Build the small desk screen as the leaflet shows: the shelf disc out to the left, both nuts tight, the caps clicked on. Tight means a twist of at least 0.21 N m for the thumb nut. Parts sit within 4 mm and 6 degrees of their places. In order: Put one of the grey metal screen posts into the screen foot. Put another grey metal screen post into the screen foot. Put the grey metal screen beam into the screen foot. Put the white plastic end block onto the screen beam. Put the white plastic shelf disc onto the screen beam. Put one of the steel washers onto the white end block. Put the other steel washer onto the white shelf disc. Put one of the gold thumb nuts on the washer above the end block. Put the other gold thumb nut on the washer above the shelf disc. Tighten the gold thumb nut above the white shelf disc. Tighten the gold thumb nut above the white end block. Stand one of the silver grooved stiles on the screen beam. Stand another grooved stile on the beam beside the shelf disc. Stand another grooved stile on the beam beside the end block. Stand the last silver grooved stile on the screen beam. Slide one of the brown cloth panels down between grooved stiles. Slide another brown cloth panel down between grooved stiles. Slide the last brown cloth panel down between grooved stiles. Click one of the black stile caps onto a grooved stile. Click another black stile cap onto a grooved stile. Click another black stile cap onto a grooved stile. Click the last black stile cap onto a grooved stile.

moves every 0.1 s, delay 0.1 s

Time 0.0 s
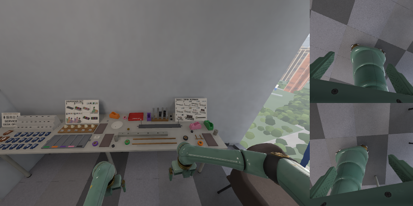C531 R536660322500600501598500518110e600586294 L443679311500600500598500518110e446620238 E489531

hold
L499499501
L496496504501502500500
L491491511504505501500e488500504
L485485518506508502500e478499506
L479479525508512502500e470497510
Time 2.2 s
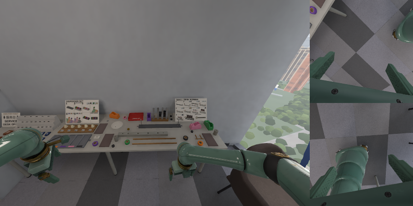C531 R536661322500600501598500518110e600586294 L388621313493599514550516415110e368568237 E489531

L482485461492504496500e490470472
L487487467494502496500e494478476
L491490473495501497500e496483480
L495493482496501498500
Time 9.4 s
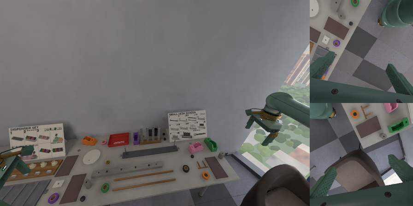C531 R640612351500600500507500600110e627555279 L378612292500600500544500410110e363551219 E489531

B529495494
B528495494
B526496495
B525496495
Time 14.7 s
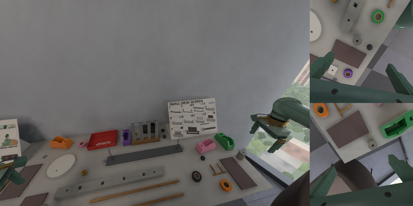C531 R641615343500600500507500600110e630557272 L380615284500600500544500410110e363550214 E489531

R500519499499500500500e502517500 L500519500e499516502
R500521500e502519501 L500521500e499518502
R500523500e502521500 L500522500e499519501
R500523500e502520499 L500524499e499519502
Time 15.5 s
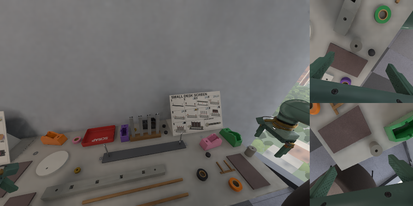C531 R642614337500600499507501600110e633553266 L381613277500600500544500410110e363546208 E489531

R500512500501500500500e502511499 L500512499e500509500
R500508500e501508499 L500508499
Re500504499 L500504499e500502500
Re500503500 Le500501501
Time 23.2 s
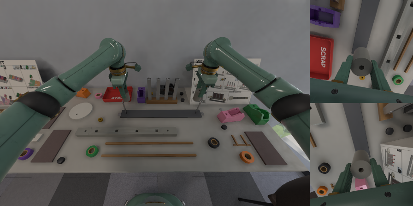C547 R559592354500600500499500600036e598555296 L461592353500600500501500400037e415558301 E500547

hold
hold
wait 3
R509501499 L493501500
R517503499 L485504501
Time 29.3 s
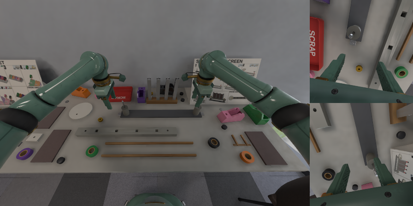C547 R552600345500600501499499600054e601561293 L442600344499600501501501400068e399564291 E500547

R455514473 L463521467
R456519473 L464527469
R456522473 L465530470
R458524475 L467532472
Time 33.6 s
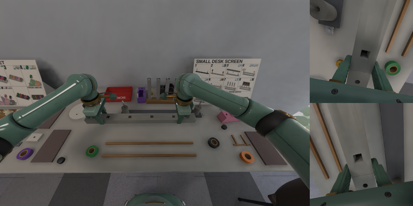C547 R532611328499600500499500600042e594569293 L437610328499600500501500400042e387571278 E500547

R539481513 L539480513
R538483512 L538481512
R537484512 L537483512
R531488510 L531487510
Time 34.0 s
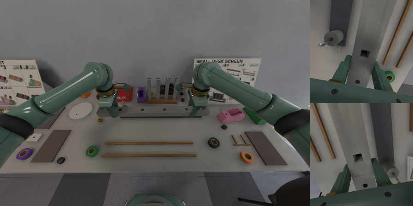C547 R548603334499600500499500600042e604564289 L452603333499600499501499400042e398566290 E500547

R523492507 L523490507e520497512
R513495503 L513494503e512501506
R505497501
hold
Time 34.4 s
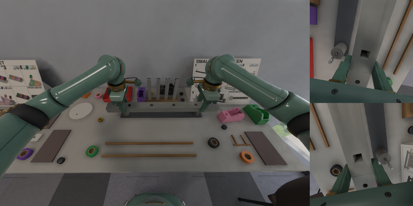C547 R558600337499600500499500600042e608561287 L462599336500600499501499400042e406564295 E500547

hold
R500501511 L500499512
R500502522 L500500524
R500502530 L500502531
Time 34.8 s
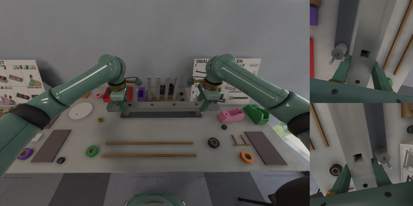C547 R558600339499600500499500600042e607561288 L463599338500600500501500400042e407564296 E500547

R500502531e478504514 L500502531
R500502527501501499500 L500502528
R500504522 L500503523
R500502513 L500502514
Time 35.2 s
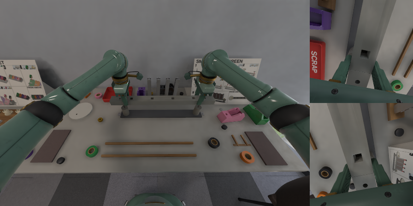C547 R558601351499600499499501600042e599562293 L463601350500600499500499400042e415565299 E500547

L500500505501500501500
hold
hold
hold
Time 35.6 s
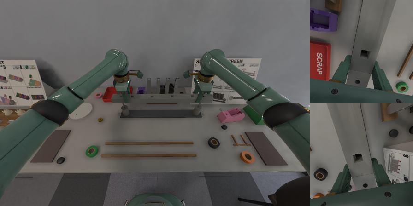C547 R558602354499600500500500600042e597563294 L463601354500600500500500400042e418565300 E500547

R500501500 L500501499
R500503500 L500503499
R500504500 L500504499
R500504499 L500504499
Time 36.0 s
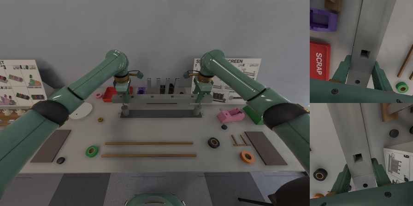C547 R558602354499600500500500600042e596563294 L463602354500600500500500400042e418566300 E500547

R500506500 L500505500
R500505500 L500505499
R500504500 L500504499
R500504500 L500505499
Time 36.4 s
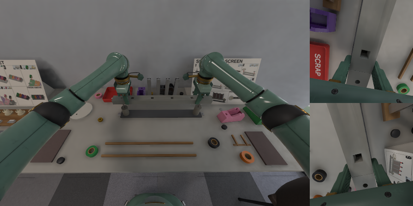C547 R558605354500600500500500600042e596565294 L463604354500600500500500400042e418567299 E500547

R500504500 L500504500
R500504500 L500504500
hold
R500503500
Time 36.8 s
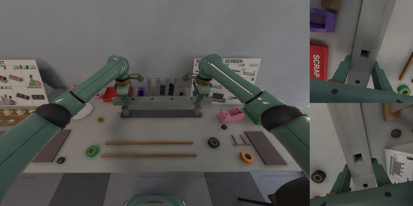C547 R558606354500600500500500600042e596565294 L463607354501600500500500400042e418568299 E500547

R500499500 L500498500
hold
hold
hold
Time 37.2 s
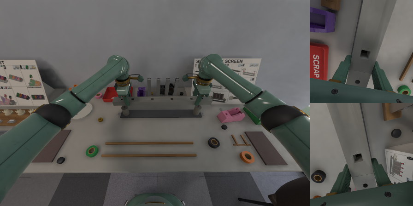C547 R558606354500600500500500600042e596565294 L463607354500600500500500400042e418568299 E500547

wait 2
R501500500 L501500499
R501501501 L502501499
hold
R501502502 L501501500
hold
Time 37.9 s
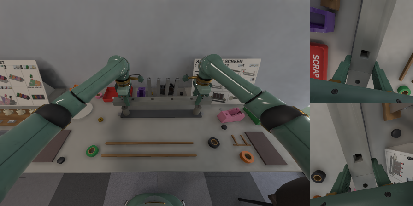C547 R559606355501600500500500600042e596565294 L463607354500600500500500400042e419569299 E500547

hold
R499501503
R499501502 L500501501
R498501502
R498501501 L499500501
R498501500
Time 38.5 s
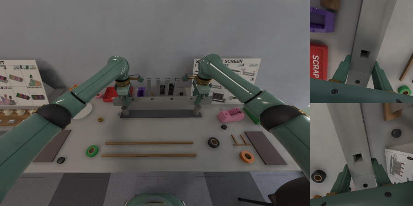C547 R558606355501600500500500600042e595565294 L463607354501600500500500400042e419569299 E500547

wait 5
R499501499
R500501499 L501499500
R501501499
hold
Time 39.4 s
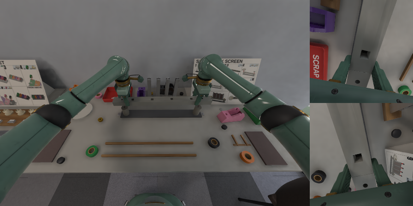C547 R558606354501600500500500600042e596565294 L463607354500600500500500400042e418569299 E500547

L501499500
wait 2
R502502499 L502499500
R503501500 L503499500
R503500501 L502499500
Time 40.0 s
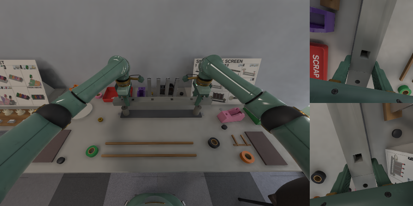C547 R558607354500600500500500600042e596566293 L463607354499600500500500400042e419568299 E500547

R502499502
hold
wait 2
R502500500 L501499500
R501500499
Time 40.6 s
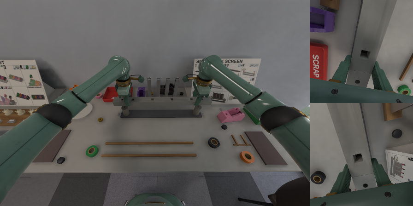C547 R559607354500600500500500600042e596566294 L463607354499600499500499400042e419568299 E500547

L500499500
hold
hold
R502511500 L500510500
R502522500 L500521500
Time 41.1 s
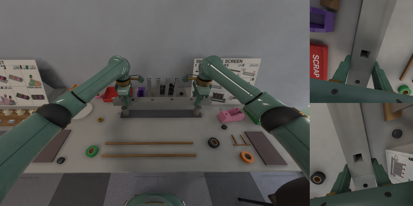C547 R558608354499600500500500600042e596566293 L463607354499600500500500400042e419568299 E500547

R502525500 L501525501
R501517500 L500518500
R501509500 L500509500
hold
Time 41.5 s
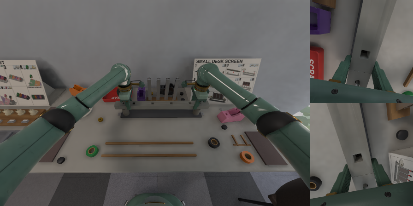C547 R558616354499600500500500600042e595571292 L463616354499600500500500400042e420573297 E500547

hold
L500499500500500501500
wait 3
R501501499500500500515 L500500500500500500515
hold
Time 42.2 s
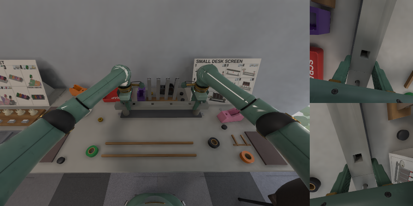C547 R558617354499600500500500600042e595571292 L463616354499600500500500400042e420574297 E500547

L500501500500500499500
R500498500
hold
hold
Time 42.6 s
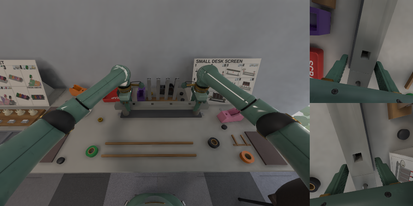C547 R559617354499600500500500600057e595571291 L463617354500600500500500400057e420574297 E500547

hold
R498486498 L500487499
R493473495500500500497 L500473499
R480471487500500500507 L500460500
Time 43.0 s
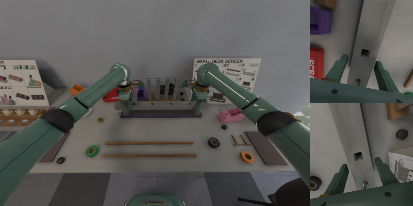C547 R558613354499600501500499600054e595570292 L463613354500600500500500400057e420573297 E500547

R465481477 L500457500
R456490472 L500462500
R453497471 L499472499
R452500470499500500500 L500484499
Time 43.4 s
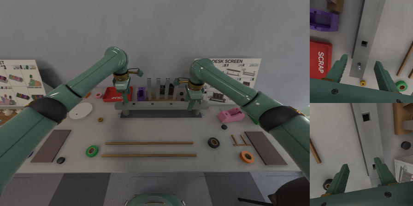C547 R544606345500600501500499600054e595566294 L463598354500600500500500400057e417563301 E500547

R452502470
R453504470e477504508
R453505470499501500500e474506508
R453506470e471505508
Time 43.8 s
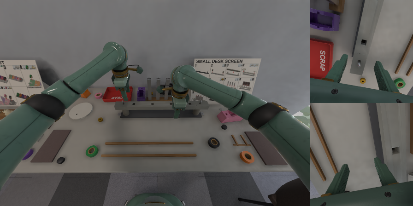C547 R527607335500600500500500600054e587566297 L463595354500600500500500400057e417560301 E500547

R453505471e470503507
R454506471e468504505
R454507471
R454508471
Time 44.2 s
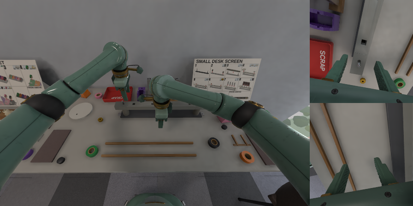C547 R505611321501600500501500600054e575568300 L463595354500600500500500400057e417560301 E500547

R454508471
R454509471e459507498
R454510471e458509495
R455511471e458509492
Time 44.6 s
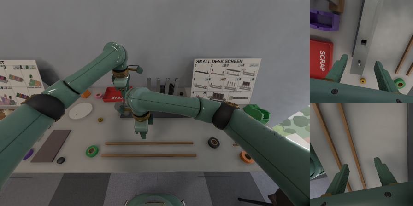C547 R485615309501600499501501600054e559569301 L463595354500600500500500400057e417560301 E500547

R457511473e459508489
R465511477
R474509483
R486506491 L500500500
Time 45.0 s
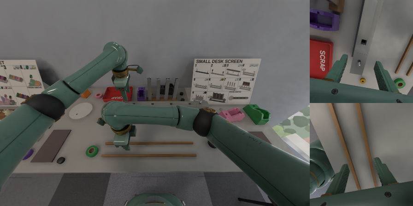C547 R469619299501600499501501600054e542573297 L463595354500600500500500400057e417560301 E500547

hold
hold
hold
R500499500500501500500 B500502500
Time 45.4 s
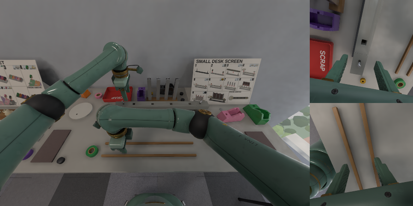C547 R467620298500600499501501600054e539573296 L463595354500600500500500400057e417560301 E500547

B501506500
B502513500
B502520500
B503527500
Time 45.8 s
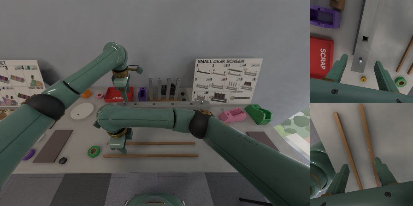C547 R467620298500600499502501600054e539573296 L463595354500600500500500400057e418560301 E500547

R500500499 B504534500
B505540500
B506545500
B506550501
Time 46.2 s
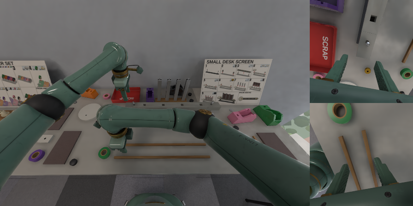C547 R467620298500600499502501600054e541573295 L463595354500600500500500400057e419560301 E500547

B507556501
B507560500
B508563500
B508565501
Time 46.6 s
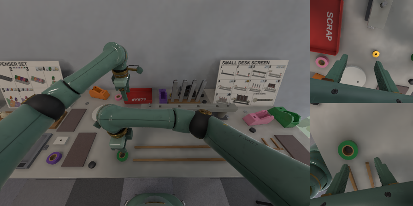C547 R467621298500600499502501600054e542573295 L463595354500600500500500400057e420560301 E500547

B508566501
B508567500
B508568500
B508567500
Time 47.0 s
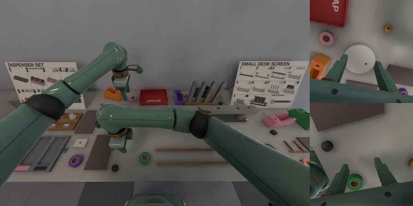C547 R467620298500600499502501600054e542573295 L463595354500600500500500400057e420560301 E500547

B508565501
B508563501
B507561500
B507557500
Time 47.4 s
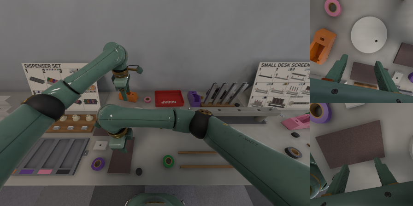C547 R467620298500600499502501600054e542573295 L463595354500600500500500400057e420560301 E500547

B507552501
B506547501
B505542500
B504536500
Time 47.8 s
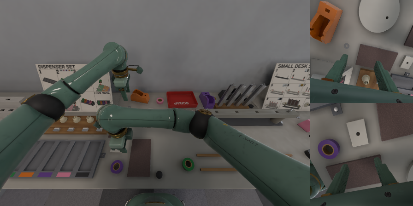C547 R467621298500600499502501600054e541573295 L463596354501600500500500400057e419560301 E500547

B503529500
B503522500
B502515500
B501508500
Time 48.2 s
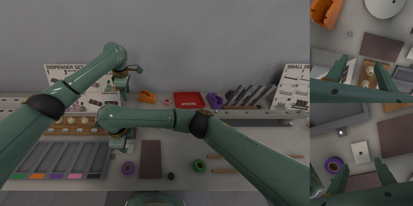C547 R467620298500600499502501600054e540573296 L463595354501600500500500400057e418560301 E500547

hold
hold
hold
hold
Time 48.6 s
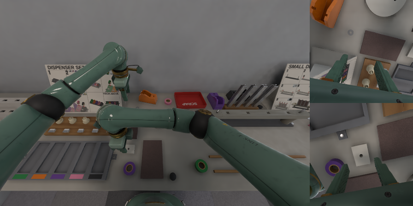C547 R467620298500600499502501600054e539573296 L463595354500600500500500400057e417560301 E500547

R500501499
R501510500
R501520500501501500500
R501527500
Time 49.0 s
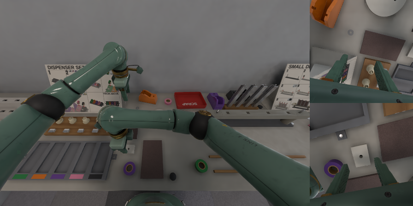C547 R467623298500600499502501600054e539574295 L463595354500600500500500400057e417560301 E500547

R501529499
R501525499
R500519499
R500510500
